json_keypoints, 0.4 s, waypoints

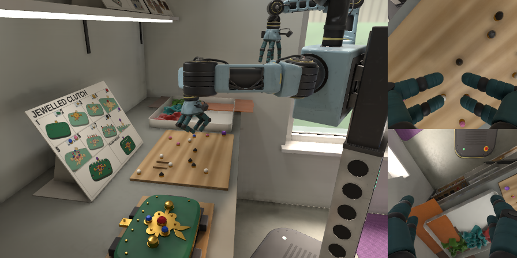R 365 -248 327, 0 0 -100, 0 100 0, 112, tips 19 -66 131, 19 66 131, -19 66 131, -19 -66 131. L 439 234 75, -15 4 -99, 26 97 0, 22, tips 19 19 109, 19 -19 109, -19 -19 109, -19 19 109. Base. Camera -167 1001 476, 58 -73 -36, -78 -62 0
{"right": {"points": [365.4, -248.2, 446.7, 365.2, -314.1, 326.7, 365.2, -182.4, 326.7], "thumb": [18.6, -65.8, 131.2], "index": [18.6, 65.7, 131.2], "middle": [-18.6, 65.7, 131.2], "ring": [-18.6, -65.7, 131.2]}, "left": {"points": [456.8, 229.5, 193.9, 444.1, 254.3, 75.3, 433.4, 214.1, 75.4], "thumb": [18.6, 18.9, 109.3], "index": [18.6, -18.9, 109.1], "middle": [-18.6, -18.8, 109.1], "ring": [-18.6, 18.8, 109.2]}, "base": [0.0, 0.0, 0.000]}

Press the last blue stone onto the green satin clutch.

{"right": {"points": [365.5, -249.0, 446.7, 365.2, -314.6, 326.6, 365.2, -182.9, 326.8]}, "left": {"points": [503.4, 152.5, 161.9, 491.3, 175.9, 43.0, 482.8, 135.2, 43.1], "thumb": [18.6, 19.2, 109.6], "index": [18.6, -19.1, 109.3], "middle": [-18.6, -18.9, 109.0], "ring": [-18.6, 19.0, 109.3]}, "base": [-0.1, 0.1, 0.000]}
